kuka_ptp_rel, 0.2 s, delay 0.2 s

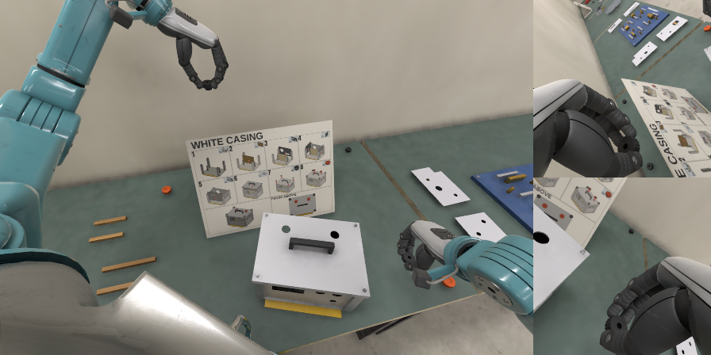R joints 39 39 -55 122 28 -79 44, 425 -124 1033, 0 0 -100, 94 34 0, 16, tips 16 31 124, 23 60 125, 6 64 125. L joints 62 57 -20 87 86 -98 -26, 478 391 1274, 0 0 -100, -71 71 0, 16, tips 15 -33 124, 24 -62 125, 6 -64 125. Torso joints 459. Base. Head 28 48. Camera 97 38 1515, 59 32 -74, 47 -88 0

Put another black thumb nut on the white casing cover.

R: PTP_REL {A1 0.03, A2 -0.03, A3 0.00, A4 -0.12, A5 0.04, A6 0.05, A7 -0.05}
R: GRIP(1.0)
R: SET_thumb({thumb_x -0.1, thumb_y 1.3, thumb_z -0.1})
L: PTP_REL {A1 0.07, A2 -0.08, A3 -0.07, A4 -0.14, A5 -0.07, A6 -0.01, A7 -0.06}
L: GRIP(0.7)
SET_base({forward 9.6, left -29.0, turn_left 6.12})
